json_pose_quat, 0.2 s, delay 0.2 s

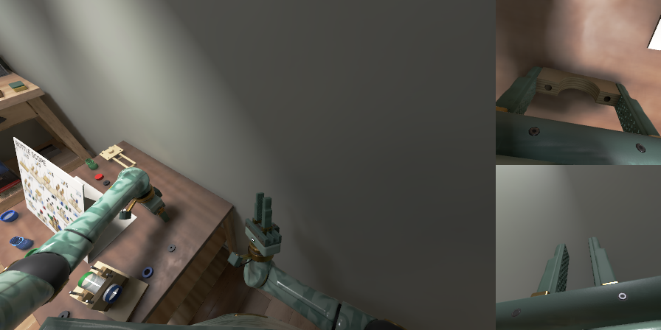R 376 -22 1037, 60 0 80, -71 -46 53, 26. L 458 374 777, 1 0 -100, 51 86 0, 85. Base. Head 3 48. Camera 122 4 1445, 67 3 -74, 5 -100 0
{"right": {"position": [0.376, -0.022, 1.037], "rotation": [0.494, 0.269, 0.166, 0.810], "gripper": 0.026}, "left": {"position": [0.458, 0.374, 0.777], "rotation": [0.003, 0.263, 0.965, 0.000], "gripper": 0.085}, "base": [0.000, 0.000, 0.000], "head": [0.052, 0.833]}

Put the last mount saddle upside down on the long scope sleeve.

{"left": {"position": [0.457, 0.373, 0.789], "rotation": [0.003, 0.263, 0.965, 0.001], "gripper": 0.075}}
